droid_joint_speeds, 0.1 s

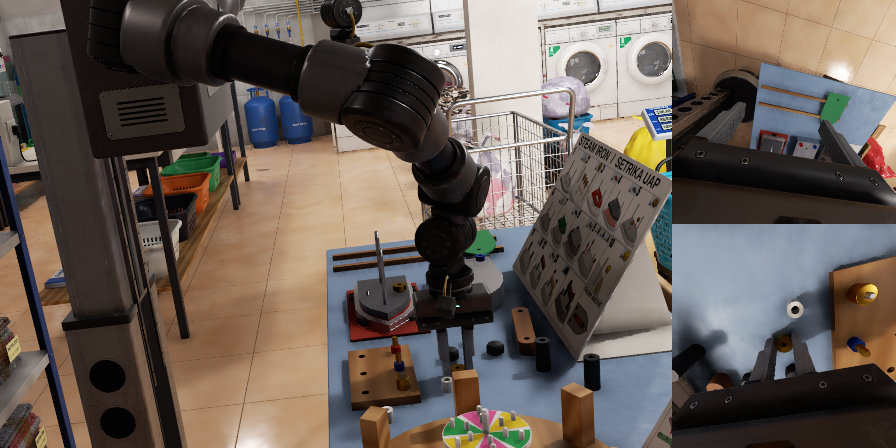R joints 74 29 -122 90 -50 -14 59, 463 -254 17, 0 0 -100, -100 -1 0, 23. L joints 125 65 -124 136 -79 8 68, 361 401 328, -1 0 -100, 100 0 -1, 103. Torso joints 881. Base. Camera 329 -1345 582, -2 96 -28, 99 -2 -12

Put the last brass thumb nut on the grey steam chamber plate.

[0.00, 0.00, 0.00, 0.01, 0.00, -0.01, 0.00, 0.83, 0.00, 0.00, 0.00, 0.01, 0.00, 0.00, 0.00, 0.06, 0.000, 0.000, 0.000, 0.00]
